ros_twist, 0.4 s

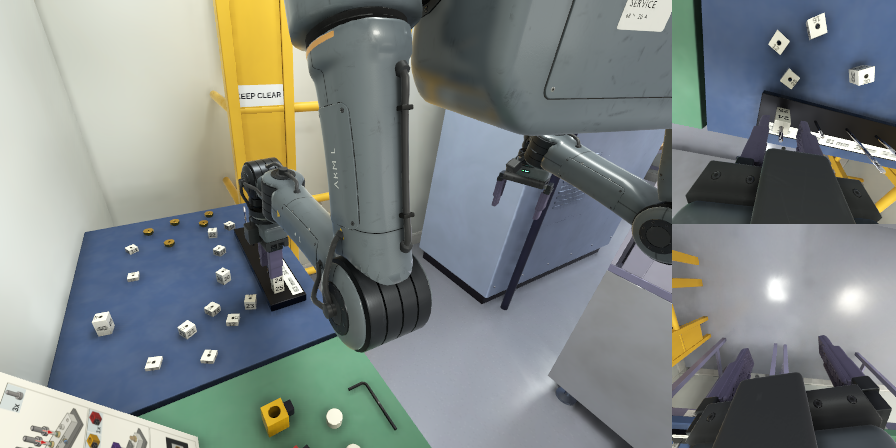R 300 -341 160, 0 0 -100, -87 -50 0, 94. L 286 310 93, 0 0 -100, 96 28 0, 40. Base. Camera -308 348 538, 83 -26 -50, -28 -96 3

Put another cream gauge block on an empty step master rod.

right_twist: {linear: {x: 0.000, y: 0.000, z: 0.000}, angular: {x: 0.00, y: 0.00, z: 0.00}}
right_gripper: {position: 0.094}
left_twist: {linear: {x: -0.021, y: 0.196, z: -0.023}, angular: {x: -0.01, y: -0.01, z: 0.60}}
left_gripper: {position: 0.040}
cmd_vel: {linear: {x: 0.000, y: 0.000}, angular: {z: 0.000}}
